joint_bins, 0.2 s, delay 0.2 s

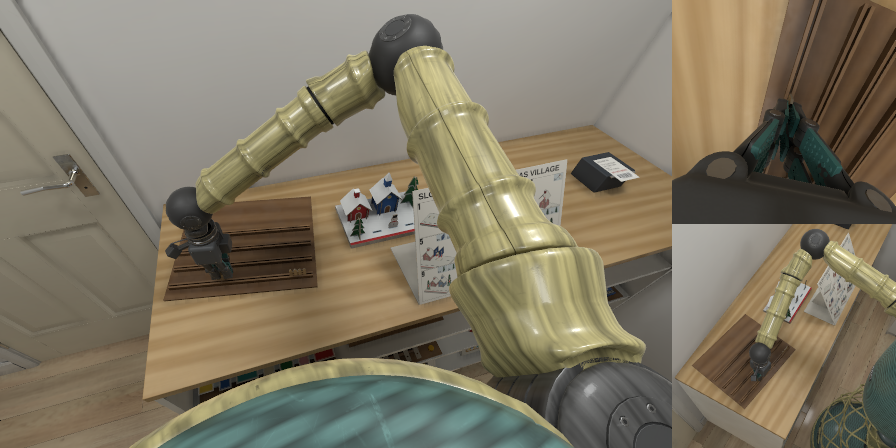R joints 104 17 57 108 94 58 13, 638 62 65, 1 1 -100, 95 -30 0, 3. Torso joints 745. Base. Head -24 49. Camera 122 -32 741, 61 -26 -75, -40 -92 0

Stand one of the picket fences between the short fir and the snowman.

128 128 128 128 128 128 128 0 128 128 128 128 128 128
